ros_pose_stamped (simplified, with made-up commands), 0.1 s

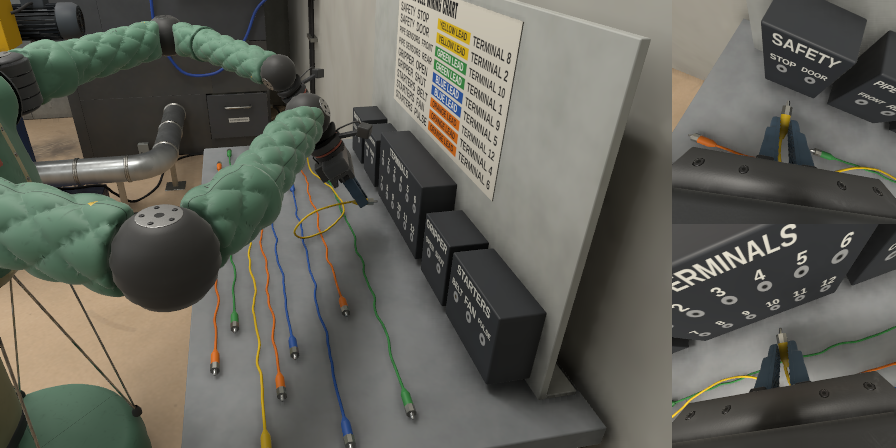R 852 -9 94, 52 -2 -86, -4 -100 1, 13. L 802 378 97, 55 16 -82, 27 -96 0, 13. Base. Camera 715 -967 600, 8 86 -51, 100 -9 0
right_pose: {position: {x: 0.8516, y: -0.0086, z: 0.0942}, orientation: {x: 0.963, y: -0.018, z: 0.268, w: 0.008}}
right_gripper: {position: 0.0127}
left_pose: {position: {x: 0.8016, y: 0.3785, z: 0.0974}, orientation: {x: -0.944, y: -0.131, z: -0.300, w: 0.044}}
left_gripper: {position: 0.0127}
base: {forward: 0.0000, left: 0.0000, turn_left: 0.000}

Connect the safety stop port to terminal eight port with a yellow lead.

right_pose: {position: {x: 0.8471, y: 0.0483, z: 0.0926}, orientation: {x: 0.962, y: 0.027, z: 0.270, w: -0.007}}
right_gripper: {position: 0.0010}
left_pose: {position: {x: 0.8031, y: 0.3941, z: 0.0948}, orientation: {x: -0.949, y: -0.092, z: -0.300, w: 0.026}}
left_gripper: {position: 0.0000}
